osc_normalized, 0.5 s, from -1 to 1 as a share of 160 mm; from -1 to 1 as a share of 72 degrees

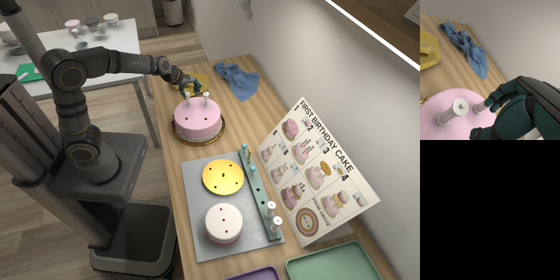R 348 345 186, 1 3 -100, 78 62 2, 36, tips 13 15 105, 17 64 105, 3 64 106. Base. Camera 560 -465 882, -11 63 -77, 99 12 -4

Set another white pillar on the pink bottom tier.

[0.432, -0.602, -0.023, -0.005, 0.003, -0.087, 0.10, 0.000, 0.000, 0.000, 0.000, 0.000, 0.000, 0.000, 0.000, 0.000, 0.000, 0.000, 0.000]
